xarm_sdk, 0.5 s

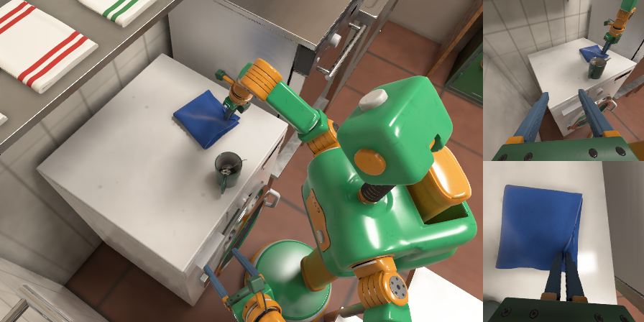R 243 -457 880, 15 -21 -97, -84 -55 -1, 6. L 365 49 1055, 30 -80 -53, -94 -35 -1, 60. Camera 424 212 1837, -17 -45 -88, -97 21 8
right.set_servo_cartesian([243.5, -457.2, 880.1, -179.3, -14.6, -57.1])
right.set_gripper_position(67)
left.set_servo_cartesian([365.2, 48.5, 1054.6, -179.4, -58.1, -70.2])
left.set_gripper_position(635)

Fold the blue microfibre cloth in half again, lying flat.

right.set_servo_cartesian([248.4, -454.3, 880.2, -179.2, -14.6, -57.1])
right.set_gripper_position(36)
left.set_servo_cartesian([365.5, 48.4, 1054.5, -179.4, -58.2, -70.2])
